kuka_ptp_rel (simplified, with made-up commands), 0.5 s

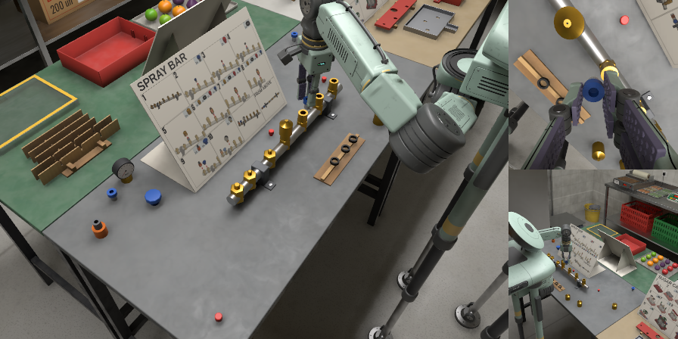R joints -95 111 62 120 -122 -101 95, 536 164 162, 0 0 -100, 78 -62 0, 21. Torso joints 616. Base. Camera 177 935 830, 37 -55 -75, -83 -56 0

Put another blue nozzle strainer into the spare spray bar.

PTP_REL {A1 3.50, A2 -0.30, A3 2.49, A4 -0.29, A5 1.69, A6 1.25, A7 -2.86}
GRIP(16.6)
SET_torso({t1 1.3})
